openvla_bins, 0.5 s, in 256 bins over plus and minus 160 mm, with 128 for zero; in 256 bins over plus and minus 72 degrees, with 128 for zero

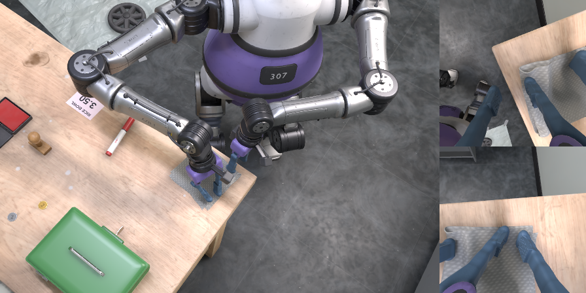R -20 128 1140, 18 72 67, -82 49 -29, 14. L 51 44 1196, -21 57 80, -62 55 -55, 40. Camera 1108, 6 -43 -90

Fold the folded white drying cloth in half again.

125 130 128 128 128 128 34 128 129 129 128 128 128 101
